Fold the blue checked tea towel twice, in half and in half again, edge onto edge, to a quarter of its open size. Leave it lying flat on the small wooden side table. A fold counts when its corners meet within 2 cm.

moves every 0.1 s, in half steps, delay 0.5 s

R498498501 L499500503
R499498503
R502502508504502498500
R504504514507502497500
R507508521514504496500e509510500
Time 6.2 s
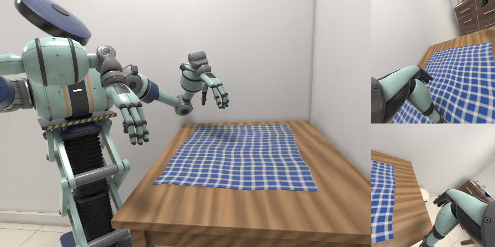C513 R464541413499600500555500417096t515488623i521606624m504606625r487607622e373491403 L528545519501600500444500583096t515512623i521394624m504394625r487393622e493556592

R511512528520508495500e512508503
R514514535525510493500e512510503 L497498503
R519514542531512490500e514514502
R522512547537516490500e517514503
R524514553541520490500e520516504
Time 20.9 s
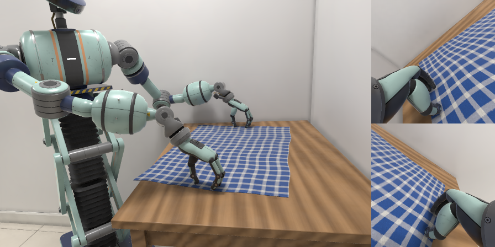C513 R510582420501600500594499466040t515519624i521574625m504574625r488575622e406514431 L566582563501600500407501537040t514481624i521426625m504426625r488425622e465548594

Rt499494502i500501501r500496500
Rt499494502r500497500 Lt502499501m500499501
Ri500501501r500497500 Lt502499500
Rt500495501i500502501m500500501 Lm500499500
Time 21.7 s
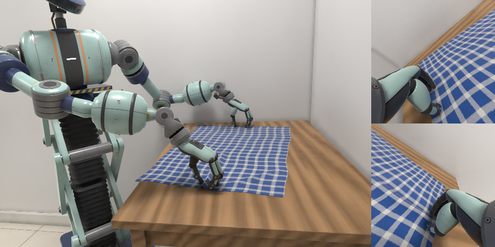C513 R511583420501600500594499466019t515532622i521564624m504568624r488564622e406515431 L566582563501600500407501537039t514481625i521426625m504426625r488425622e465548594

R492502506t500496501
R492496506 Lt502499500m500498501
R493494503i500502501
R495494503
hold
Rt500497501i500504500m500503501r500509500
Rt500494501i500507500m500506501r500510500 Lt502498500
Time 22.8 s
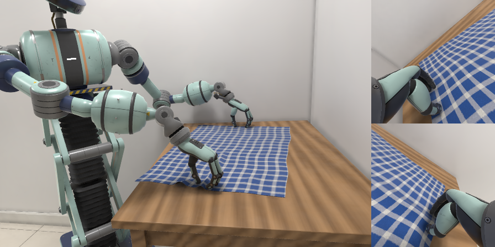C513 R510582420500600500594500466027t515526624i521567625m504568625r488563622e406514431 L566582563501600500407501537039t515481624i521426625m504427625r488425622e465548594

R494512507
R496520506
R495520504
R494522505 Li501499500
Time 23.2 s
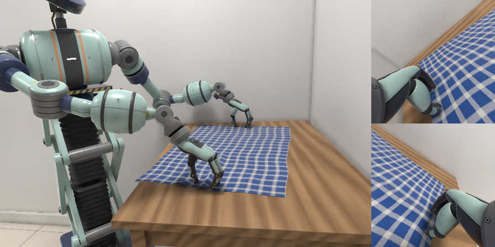C513 R510581421500600500594500466038t515520625i521574625m504574625r488574622e405514430 L566582563501600500407501537039t515481624i521426625m504426625r488425622e465548594

R493518503 Lt502500499
R493514503t501501500i501501500m500500501
R493512503
R493510503 Lt500501500i499500500
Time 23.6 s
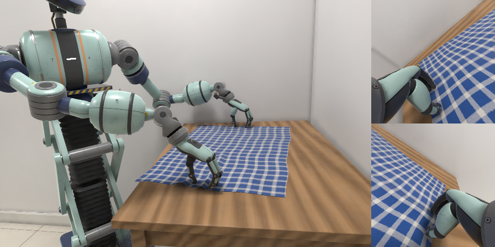C513 R509582421500600500594500466039t515519625i521574625m504574625r488574622e404515429 L566582563501600500407501537039t515480624i521426625m504426625r488425622e465548594

R493508503
Lt499501501
Lm500497501
Rm499501501
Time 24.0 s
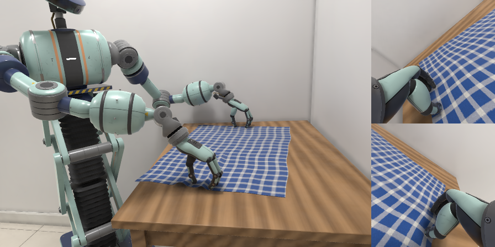C513 R509582421500600500594500466040t514519624i521574625m504574625r488574622e405515430 L566582563501600500407501537039t516479624i522426625m504426625r488425622e465548594

hold
Lt499501501
Rt501502500m500501501 Lt499502501
Rt501503500i500499500m500499501r500498500 Lt499500500i500501500m500500501r500502500
Rt501506500i500495500m500495500r500495500 Lt499496500i500505500m500505500r500505500
Rr500495500 Lt499495500r500505500
R493506503t500505500i500495500m500495500r500495500 Li500505500m500505500r500505500
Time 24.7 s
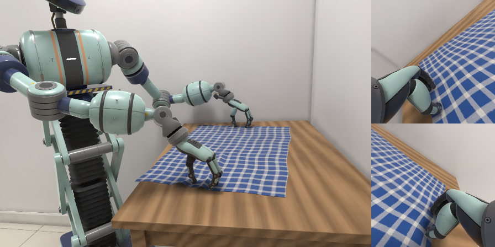C513 R509582421500600500594500466040t515519624i521574625m504574625r488574622e404515429 L566582563501600500407501537039t516479625i521426625m504425625r488425622e465548594

Rt500505500i500495500m500495500r500495500 Lt499494500i500505500m500505500r500505500
Rt500505500i500495500m500495500r500495500 Lt500494499m500505500r500505500
R495508504t500506500i500495500m500495500r500495500 Lt500493499i500505500m500505500r500505500
Rt500506500i500495500m500495500r500495500 Lt500493499i500505500m500505500r500505500
Rt500507499i500495500m500495500r500495500 Lt500495500i500505500m500505500r500505500
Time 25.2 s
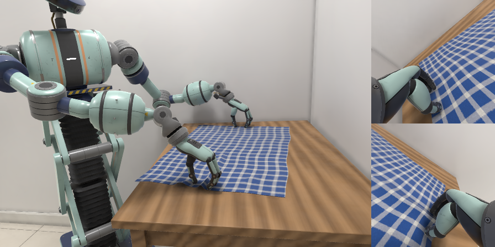C513 R509582421500600500594500466034t515521625i521571625m504570625r488570622e404515429 L566582563501600500407501537034t516479625i521430625m504429625r488429622e465548594

R495506503t501501499i500495500m500495500r500494500 Lt500496500i500505500m500505500r500505500
Ri500494500m500495500r500494500 Lt500496500i500505500m500505500r500505500
Ri500494500m500495500r500494500 Lt500495500i500505500m500505500r500505500
Ri500494500m500495500r500494500 Lt500495500i500505500m500505500r500505500
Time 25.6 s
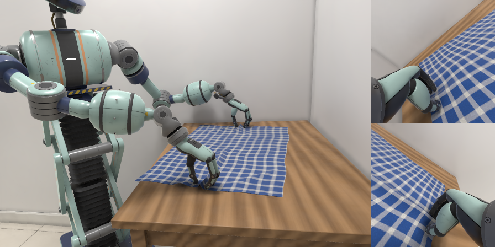C513 R509582421500600500594500466025t515524625i521565625m504564625r488564622e404515429 L566582563500600500407500537025t515474624i521435625m504434625r488435622e466548594

R494508505i500494500m500495500r500494500 Lt500494500i500505500m500505500r500505500
Ri500494499m500495500r500494500 Lt500494500i500506500m500505500r500505500
Ri500494499m500495500r500495499 Lt500493500i500506500m500505500r500506500
Ri500495499m500495500 Lt500493500i500506499m500505500r500505500
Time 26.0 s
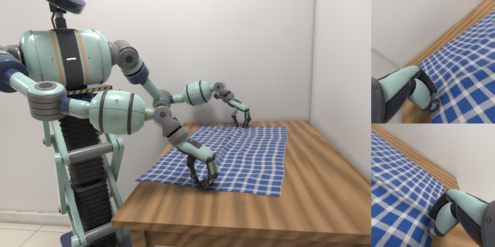C513 R509582421500600500594500466016t515526624i521558626m504558625r488556622e404515429 L566582562501600500407501537014t515470625i521441625m504441625r488443622e465548594

Rt500503500i499500500m500500501 Lt500498499i500505498m500505500
Rt501518496i499492497m500497498 L499510503t501488497i500506498m500503499
Rt503532489i498484492m501493496 Lt503473490i498515494m501507496
R495508503t505540482i498480489m501489494 Lt505460481i497522489m501510494
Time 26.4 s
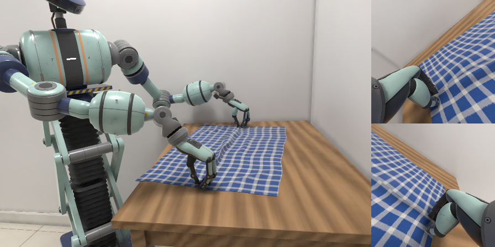C513 R509582421501600500594499466010t515526624i521551625m504551625r488549622e404515429 L566582563501600500407500537004t515466625i521447626m504447625r488449622e465548594

Rt505537483 Lt505457476i495524487m501512493
Rm500489494 Li494522488
Lt505458477i495523487
Rt504536482i497478488m499488494 Li496524487
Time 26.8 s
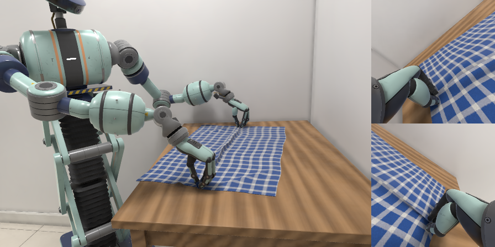C513 R509582421500600500594500466002t515530624i521546624m504548624r488547621e404515429 L566582562500600500407500537000t515465626i522450626m504450626r488453622e466548594

Rt504537482 Li496525487
Rm499487494
R493508503t504538482
hold
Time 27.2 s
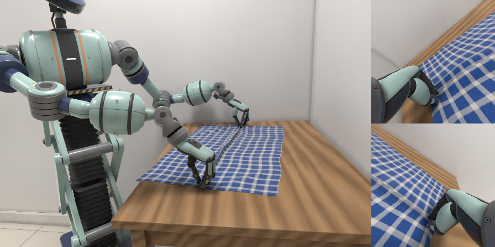C513 R509582421500600500594500466000t516533623i521547625m506548625r488547621e404515429 L566582562500600500407500537000t515462625i522451625m504450625r488453622e465548594

R493504503t504538481m500488493 L500504504
R495490503497500499500 L499488503
R496472500t504538481 L498470501497500499500
R497450497497500495500 L497452499496498495500
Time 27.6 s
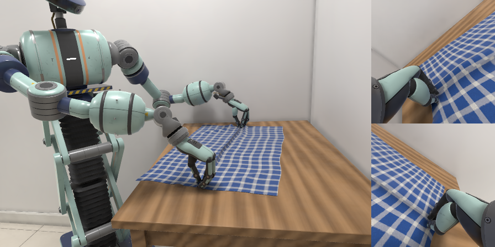C513 R509582421501600500594500466000t516533624i521547625m505547625r488547621e404515429 L566582562501600500407501537000t515461625i522450625m504451625r488453622e465548594

R497438495497500493500 L494442496497498495500
R500430491494498492500 L494430492497496493500
R504420485494498492500 L497422488496496491500
R505416478495496489500e497464484 L494418483493496490500
R507412472493496485500e497462484 L492412477493494490500
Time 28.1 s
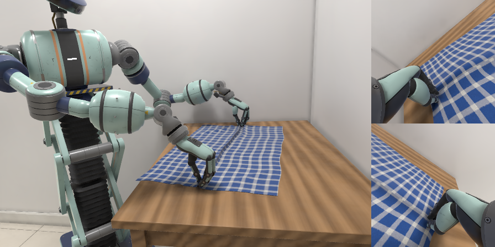C513 R509580421501600499594499466000t516533624i521548625m505547626r488547621e403514428 L566580562501600499407501537000t515461625i522450626m504451625r488453622e465548595

R511410466492496484500 L489412472492494488500
R513412461492496482500 L489414467491494486500
R515420456490496483500 L490420463491494486500
R517426450490496483500 L490426459491494484500
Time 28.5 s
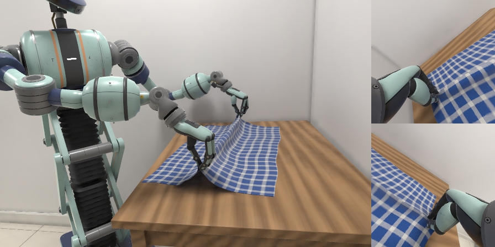C513 R510565418507600496594492467000t516533624i521548625m505547626r488547621e401509422 L566565560506600497406507535000t515461625i522450626m504451625r488453622e466547596

R519432445489494481500t504538481 L487432453489492485500
R518436443489494481500e516474510 L486436451489492485500
R517444446489496481500e522468514 L486444451489494485500
R515452451490496483500t504538481 L486456456490496487500
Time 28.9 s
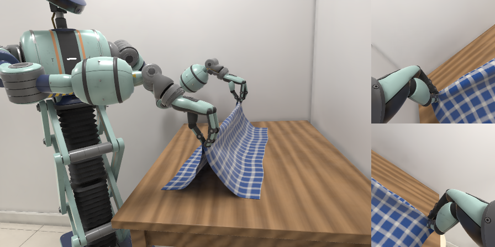C513 R514546410519598491593479470000t516534624i521548625m505548626r488547621e398500417 L564546553516598492406517530000t515461625i522450626m504451625r488453622e469546595

R512462459491496484500 L490464463491496489500
R507472468494496487500 L490472469491496491500
R503480479496496491500 L491478476494496492500
R499486487495498494500 L494486483
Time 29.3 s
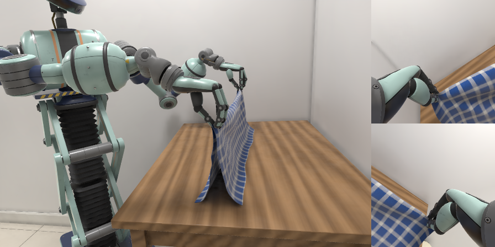C513 R520531397533593485590464476000t516534624i522548625m505548626r488547621e398495416 L563531543528595486407530523000t515461625i522450626m504451625r488453622e474546591

R492492502
R486494509498500496500 L498498501497500499500
hold
hold
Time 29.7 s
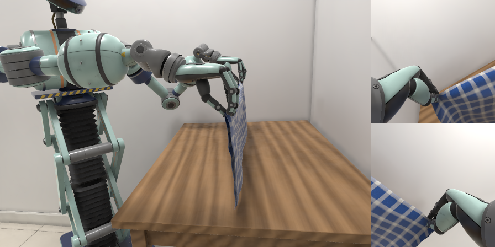C513 R525523386544588481586453481000t516534624i522548625m505548626r488547621e401491418 L561523533536591481410539518000t515460625i522450626m504451625r488453622e477546588

R486498513
hold
R484498514 L498500505
R484498514 L498500505
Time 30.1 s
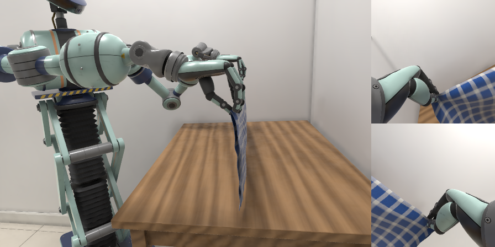C513 R527521383547586479585450483000t516534624i522549625m505548626r488547621e403491421 L561521531538590480410542516000t515460625i522450626m504451625r488453622e478547587

hold
hold
hold
hold
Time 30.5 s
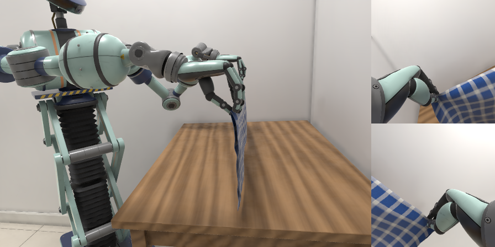C513 R527521383547586479585449483000t516534624i522549625m505548626r488547621e403491420 L560521531539590480411542516000t515460625i522450626m504451625r488453622e478547587

hold
hold
hold
hold
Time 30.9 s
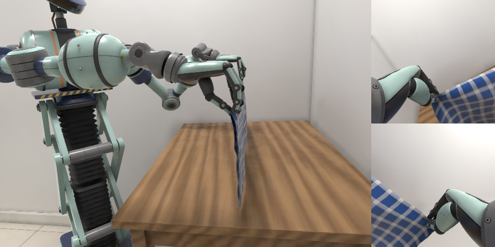C513 R527521383547586479585449483000t516534624i522549625m505548626r488547621e403492420 L560521531539590480411542516000t515460625i522450626m504451625r488453622e477547587

R482508513502500504500 L495510504500502504500
R475522514501500506500 L491522504501504511500
R469532514502500508500 L484532508500504515500
R463538515502500510500 L474538510499504518500
R452546520503500512500 L461542511500506520500
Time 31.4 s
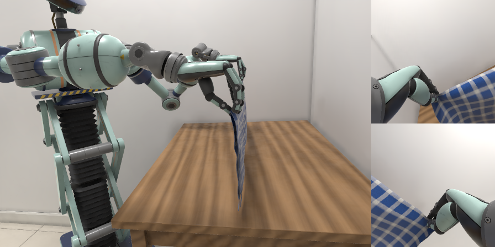C513 R527521383547586479585449483000t516534624i522549625m505548626r488547621e403492420 L560521531539590480411542516000t515460625i522450626m504451625r488453622e477547587

R441550520504498514500 L449546514499508522500
R437550520504498514500e469522475 L444548517499506522500
R437550520504498514500e466518478 L442548518499506522500
R434550519504498514500 L440548519499506522500
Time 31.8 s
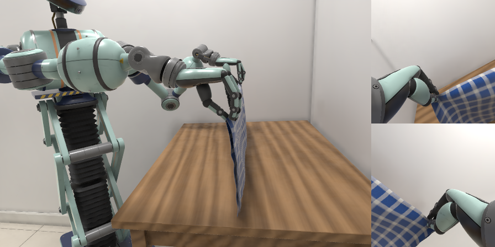C513 R524526383544588480587453483000t516534624i522549625m505548626r488547621e401493419 L558526531532593479408535518000t515460625i522450626m504451625r488453622e476547587

R434552519506500513500 L440548519499506522500
R438552518505500511500 L441548516498506521500
R438552518503498512500 L441550516498506521500
R438554518504498514500 L441550516500506520500
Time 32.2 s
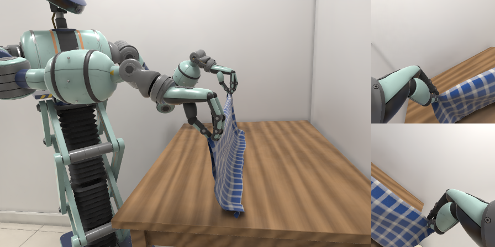C513 R514538386535592483591462482000t516534624i522549625m505548626r488547621e392497411 L548536534516596478405521522000t515460625i522450626m504451625r488453622e468551589

R440556519506498513500e472518493 L442552518498506521500
R440558519506498513500 L444552517498506521500
R441554516503498512500 L446552516498508521500
R439556517504498514500 L444554517497508521500
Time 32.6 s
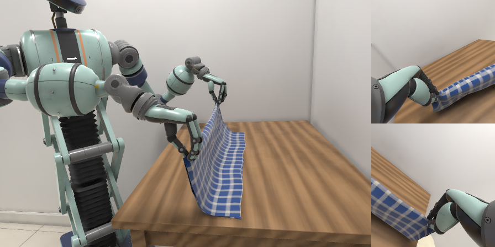C513 R501549389527595486594470482000t516534624i522548625m505548626r488547621e382502405 L535547537500597477404506526000t515460625i522450626m504451625r488453622e457554591

R441556516506498513500 L444552517497506521500
R446548516506498513500 L448546515497506521500
R449540514504498514500 L453540513497506521500
R458530513503498512500 L461530511498506521500
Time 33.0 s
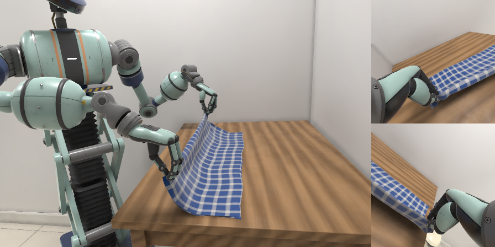C513 R489560391520597489596478482000t516534624i522548625m505548626r488547621e373506401 L523557539486596476405494529000t515460625i522450626m504451625r488453622e445556592

R466520511504498509500 L467520511499504516500
R474512510504498509500 L476512509499504512500
R479506507e509494500 L482506508498504510500
Re512494501
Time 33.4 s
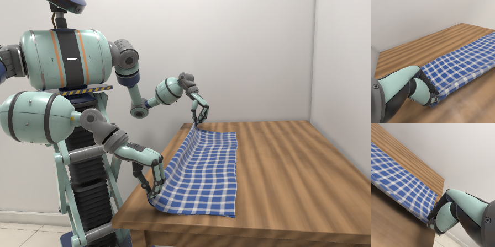C513 R477572394511599493598488483000t516534624i522548625m505548626r488547621e365510400 L511568542470592475408480534000t515460625i522450626m504451625r488453622e433556593

R495498504501500502500 L497500503
hold
hold
R497498503
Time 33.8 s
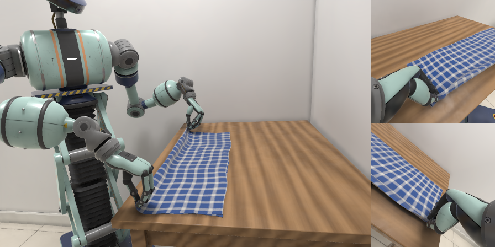C513 R468579396503600496599497484000t516534624i522548625m505547626r488547621e361511399 L502575544457587475413468538000t515460625i522450626m504451625r488453622e429555594

hold
L498498501
hold
hold
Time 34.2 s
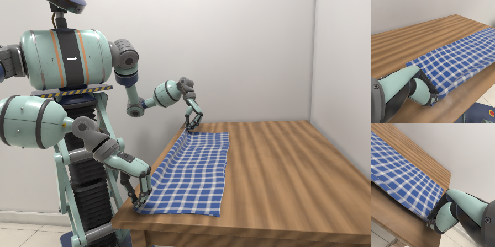C513 R466579397501600497599498484000t516534624i522548625m505547626r488547621e361509398 L501575545454585475415466539000t515460625i522449626m504451625r488453622e429555594

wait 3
Rt502529488i498486493m500496496r499506501 Lt504471485i497516492m501504496r499494501
Rt500507497i499507500m499513501r499518502 Lt501497497i499496499m500489500r499487501
Rt499489500i500524502m499522500r500523502 Lt500519500i500481500m500482500r499478500
Rt499483501i501522501m500519500r500520500 Lt500523501i498478500m500478501r500477500
Rt499481502i501520499m500515499r501511499 Lt500523501i498480499m500483500r501486499
Rt500492501i500508499r501506499 Lt500509500i499492499m500492500r501494499
Ri500503499m500504500 Lt500502500m500498500
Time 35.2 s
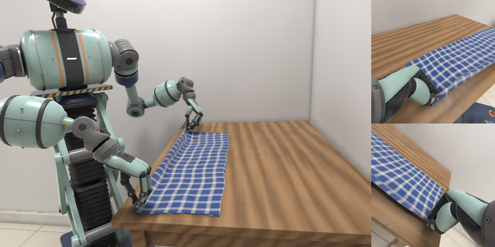C513 R466579397501600497599498484000t516535624i520549625m504549625r487550622e361509398 L501575544455585475415466539000t515459624i523448626m504449625r487450622e429555594

Lt500499500r500499500
Ri500499500 Lm500501500
hold
hold
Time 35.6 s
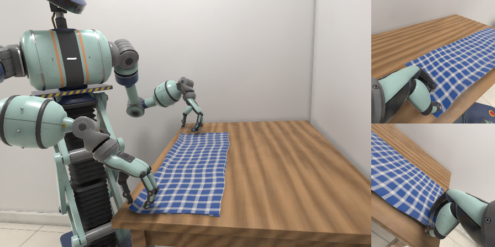C513 R466579397501600497599498484038t515520624i521573625m504572625r487573622e361509398 L501575544454585475415466539040t515481624i521426625m504426625r487426622e429555594

R487484506 L488486503
R477468508 L477470508e511482524
R471450509 L472452511e512468541
R472440511 L471442509e520474533
R477444508 L477446508e526484519
R485458507 L485460507e532482521
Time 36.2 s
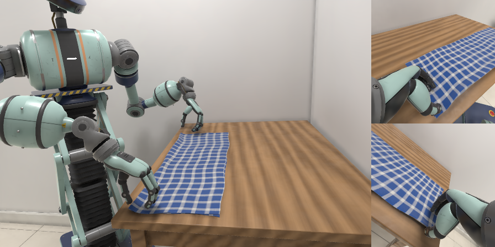C513 R466579397501600497599498484040t515519625i521574625m504574625r488575622e361509398 L500574544454585475415466539040t515481624i521425625m504426625r487425622e429555594

R493478503 L493478503e530486517
R497492503
hold
R497498503
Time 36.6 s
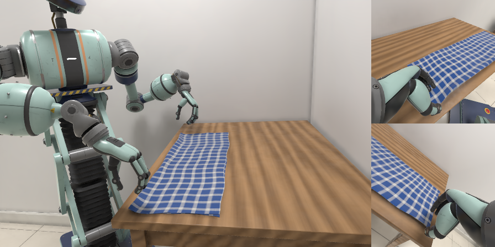C513 R461568398502600496599498484039t515519625i521574625m504574625r488575622e355505396 L495564546455586475414466539040t515481624i521425625m504426625r487425622e428549601

R498498505 L500500500
R500496513498494501500 L503504492498506496500
R503494525498486501500 L506510480496512491500
R508492536501478502500 L510514465494518487500
R513490542501472502500 L512516455493522485500
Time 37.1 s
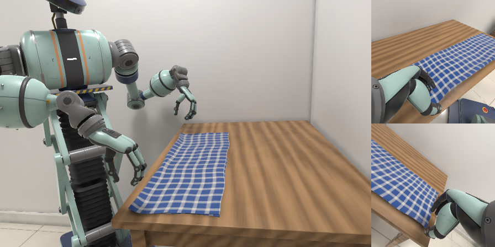C513 R460564398501600497599498484039t515519625i521574625m504574625r488575622e353502395 L494560546455585475415466539040t515481624i521425625m504426625r487425622e428546604

R517488552501468502500 L516516444492526484500
R519488560501466502500 L520514434492528484500
R520488568501464502500 L522512428492528484500
R521490570501466502500 L522510428493528481500
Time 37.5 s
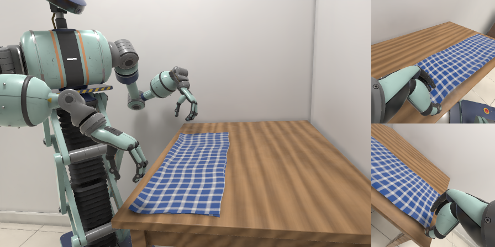C513 R460563401501600496600499491039t515519625i521574625m504574625r488575622e354501395 L495561542457587476416470545040t515481624i521425625m504426625r487425622e429547604

R524494575500464500500 L525506425493530481500
R524498575500464500500e555508519 L524504423494530483500e586516456
R524500577501466502500 L526504422494530483500e588514451
R524500577501466502500 L527504424497530484500e588508451
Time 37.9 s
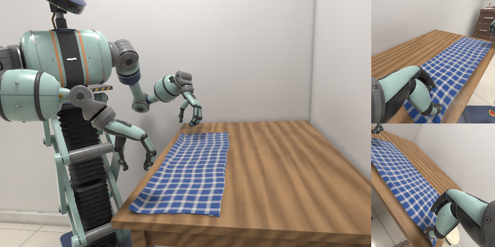C513 R464561412501600497599500515039t515519625i521574625m504574625r488575622e359500396 L499565529463591480424482562040t515481624i521425625m504426625r487425622e436551600

R523506580503464501500 L527502424497530484500
R523506578503464501500 L525502425497530484500
R523510578501466502500 L526502427497530484500
R522512576500466500500 L526502428498530486500
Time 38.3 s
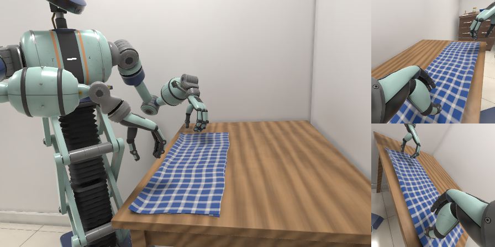C513 R469561428501600497591501541039t515519625i521574625m504574625r488575622e368500398 L505567512471594484438494579040t515481624i521425625m504426625r487425622e450553595

R519516570500464500500 L526504431498530486500
R518518567501464502500 L522506437499532487500
R519522564501466502500 L521508440500532487500
R516524559502466499500 L521508444500532487500e551492428
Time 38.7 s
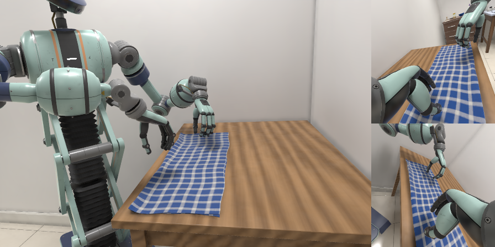C513 R474562442500600498579501561039t515519625i521574625m504574625r488575622e379503403 L511568497478597489455500590040t515481624i521425625m504426625r487425622e466554586

R513528553502466499500 L517512450500532487500
R512528545500466500500 L513514457501530488500
R508526536500470500500 L511514466502526490500
R504524529500474500500 L509514476502522490500
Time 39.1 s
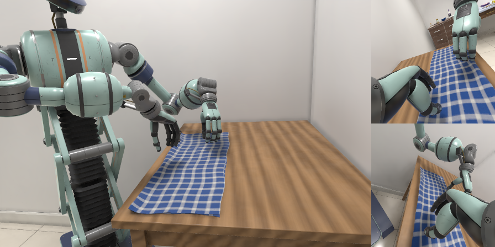C513 R479566459500600499557501582039t515519625i521574625m504574625r488575622e390507412 L518570480487599493481504598040t515481624i521425625m504426625r487425622e481551576

R502520519500480500500 L505512487501518493500
R499514512500486500500 L501508493500512496500
R499506507 L499504498501506497500
R497500503 L498500501
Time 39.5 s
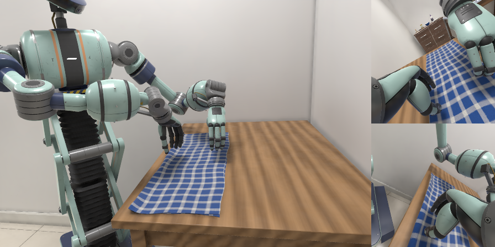C513 R483572470500600500534500594039t515519625i521574625m504574625r488575622e400513422 L523573469495600498505503600040t515481624i521425625m504426625r487425622e490549565

R496498502
L499498503
hold
hold
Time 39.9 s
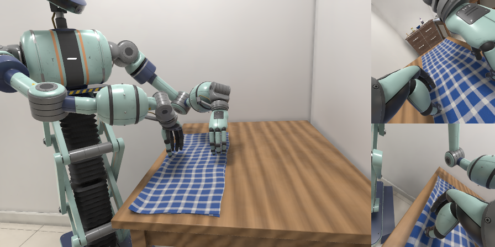C513 R484577473500600500521500598039t515519625i521574625m504574625r488575622e404516429 L524576466500600499517501599040t515481624i521425625m504426625r487425622e493547560

R498498501
R497498499
hold
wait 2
R495504504 L499506503
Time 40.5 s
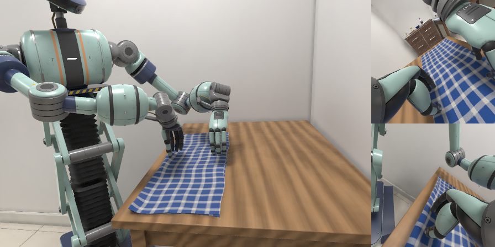C513 R484577473500600500521500598039t515519625i521574625m504574625r488575622e404516430 L524576466500600500517500598040t515481624i521425625m504426625r487425622e493547560

R492516506 L501522506
R492524506 L499530507500502500500
R494524505 L498526505
R497520503 L499518503
R497514503 L499514503
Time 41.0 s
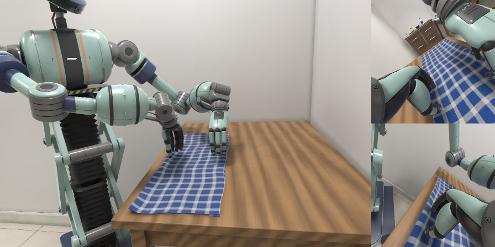C513 R484577473500600500521500598039t515519625i521574625m504574625r488575622e404516430 L524576466500600500517500599040t515481624i521425625m504426625r487425622e493547560

R496512502 L499512503
L499512503
R498508501i500501500
R498506501t500502500 L499510503t500498500m500499501r500501500
